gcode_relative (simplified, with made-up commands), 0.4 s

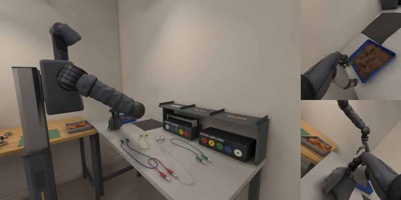R 399 175 122, -1 57 -82, -1 82 57, 0, tips 15 43 122, 21 56 125, 4 55 124, -13 51 122, -28 52 109. L 505 442 153, 0 0 -100, -99 16 0, 50, tips 15 -14 125, 21 -79 125, 4 -79 125, -12 -80 122, -28 -82 109. Base. Camera -33 -955 432, 58 80 -15, 81 -59 -2

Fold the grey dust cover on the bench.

T1 G91 G1 X4.6 Y-28.4 Z-23.8
